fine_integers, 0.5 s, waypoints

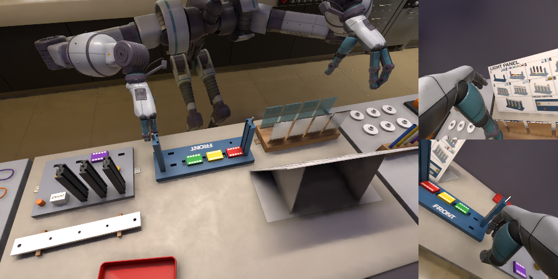R 583 -432 91, 3 -5 -100, 98 -17 4, 47, tips 21 24 153, 30 92 155, 5 91 154. L 790 200 281, 22 -9 -97, -95 -24 -20, 119, tips 21 14 152, 30 -130 154, 6 -130 154. Camera 1136 -459 669, -57 27 -78, 41 91 2
58256,-43195,9112,23625,19824,-215,4687,2118,2445,15323,2970,9193,15487,547,9150,15427,78992,20035,28104,-23964,18847,-3553,11900,2141,1352,15194,2992,-12959,15360,580,-13011,15448

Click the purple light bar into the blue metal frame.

57146,-60525,7099,23530,19680,-710,4688,2138,2473,15327,2965,9266,15482,545,9155,15423,78990,20024,28112,-23962,18840,-3544,11900,2140,1352,15194,2992,-12958,15360,580,-13009,15449
